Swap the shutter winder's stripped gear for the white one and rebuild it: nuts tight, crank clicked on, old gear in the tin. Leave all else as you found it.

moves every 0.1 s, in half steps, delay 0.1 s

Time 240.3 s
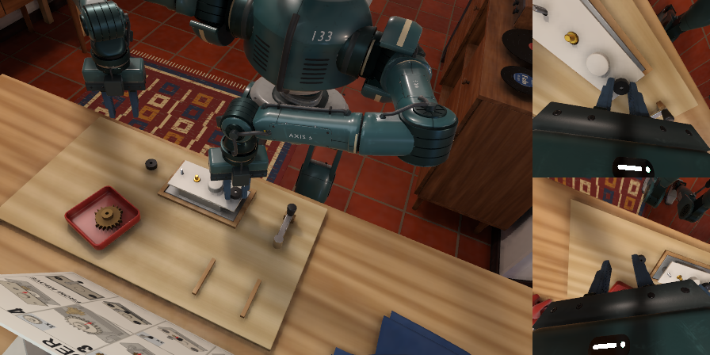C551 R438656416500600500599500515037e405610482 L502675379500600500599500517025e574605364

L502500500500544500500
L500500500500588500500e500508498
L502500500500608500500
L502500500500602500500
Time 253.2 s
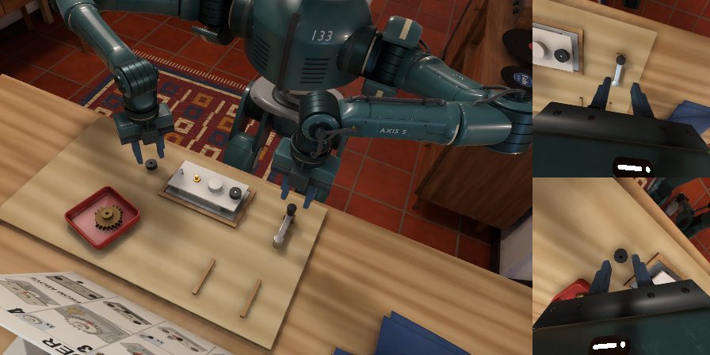C551 R452676403500600500590500543037e407614463 L531657365499600500592501460036e606599367

R500524500500528500500
R500524502500528500500
R500520500500522500500
R500514500500516500500
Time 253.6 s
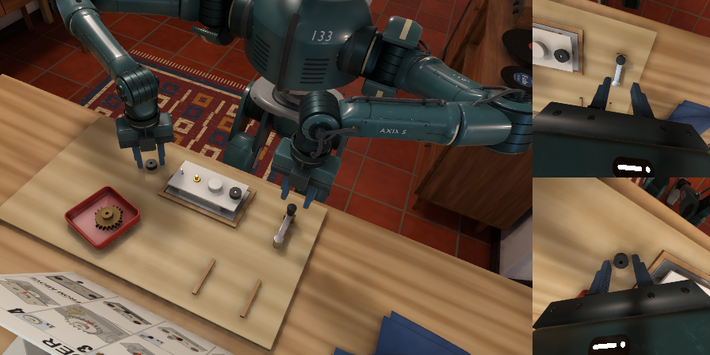C551 R452681403500600500597500525037e407616462 L531657365499600500592501460036e606599367

hold
hold
hold
R500500500500500500463
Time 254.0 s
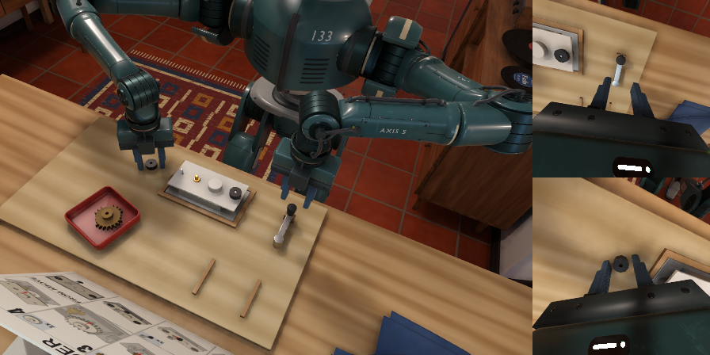C551 R452683403500600500598500520037e407616462 L530657365499600500592501460036e606599367

hold
hold
hold
hold
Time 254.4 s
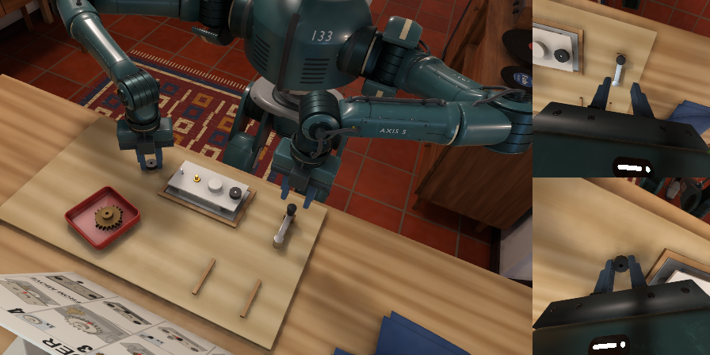C551 R452683403500600500598500520025e407616462 L530657365499600500592501460036e606599367

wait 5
R500490500
R500476502
R498462502
R498454500
R500450498
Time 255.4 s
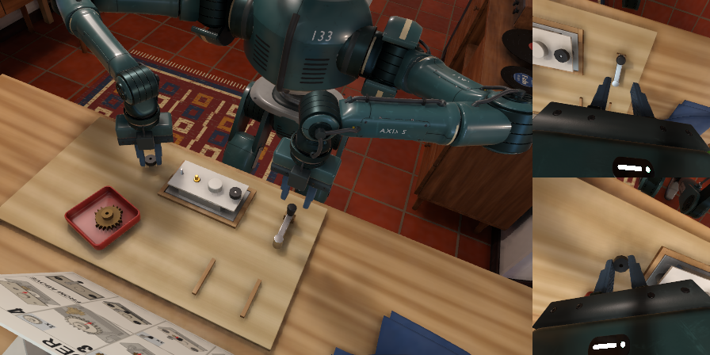C551 R452677403500600500598500520025e407613463 L530657365499600500592501460036e606599367

R505452497
R516460493
R529472488
R539486480
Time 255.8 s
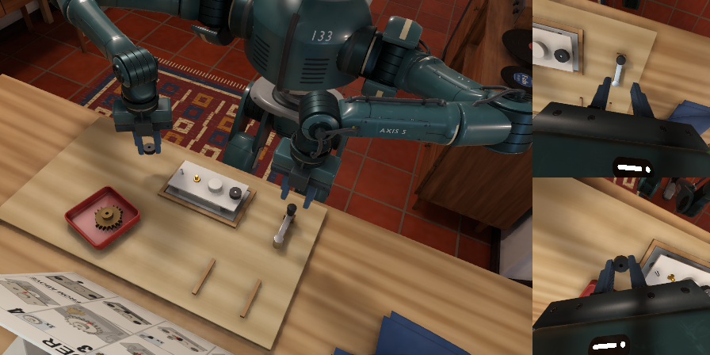C551 R454668402500600500598500520025e409610461 L530657365499600500592501460036e606599367

R544496477e520484455
R544500475 Le500494502
R545500473
R544502475
